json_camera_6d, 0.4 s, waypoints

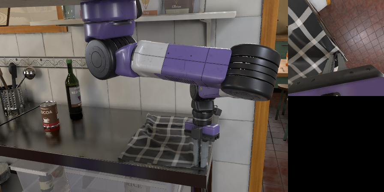R 198 233 955, 0 98 22, 77 13 -62, 14. Camera 1416, -5 -95 -30
{"arm": {"position": [0.198, 0.233, 0.955], "rotation": [0.633, -0.169, 0.756, 0.775, 0.132, -0.619], "gripper": 0.014}}

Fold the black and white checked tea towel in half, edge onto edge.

{"arm": {"position": [0.218, 0.225, 0.937], "rotation": [0.639, -0.156, 0.753, 0.769, 0.133, -0.626], "gripper": 0.014}}
